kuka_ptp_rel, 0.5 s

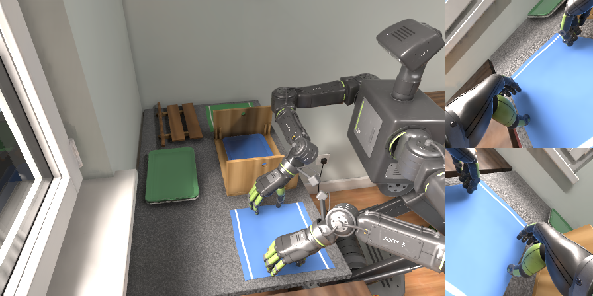R joints 86 -7 -93 91 48 -82 83, 426 182 21, 2 0 -100, 94 33 2, 62, tips 14 8 125, 21 85 125, 4 85 125, -13 86 122, -27 88 110. L joints 88 95 -97 128 60 -53 44, 394 382 20, 2 0 -100, -100 -2 -2, 57, tips 15 -12 125, 21 -84 126, 4 -85 126, -13 -86 122, -27 -88 109. Torso joints 272. Base. Camera 543 878 763, 3 -81 -59, -100 -3 -1

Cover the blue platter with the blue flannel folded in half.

R: PTP_REL {A1 -2.24, A2 -0.12, A3 0.21, A4 -0.40, A5 -2.09, A6 -0.31, A7 -0.52}
R: GRIP(62.4)
L: PTP_REL {A1 -1.00, A2 -0.33, A3 -1.13, A4 -0.65, A5 -1.55, A6 1.68, A7 0.65}
L: GRIP(63.3)
SET_torso({t1 -1.2})
